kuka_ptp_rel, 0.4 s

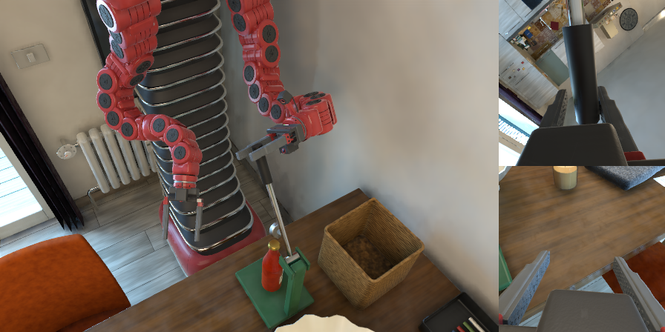R joints -16 -9 17 35 -21 -29 71, 487 -269 946, 67 -47 -57, -57 -82 0, 80. L joints 13 9 -12 24 74 -30 91, 595 -105 1294, 21 -97 14, 80 25 54, 36. Torso joints 842. Camera 1106 -394 1927, -57 33 -75, 50 86 -1

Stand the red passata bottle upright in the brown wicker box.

R: PTP_REL {A1 -0.06, A2 -0.01, A3 -0.01, A4 -0.01, A5 -0.04, A6 0.00, A7 0.04}
L: PTP_REL {A1 0.08, A2 0.09, A3 0.03, A4 -0.01, A5 -0.09, A6 0.01, A7 0.87}
L: GRIP(57.7)
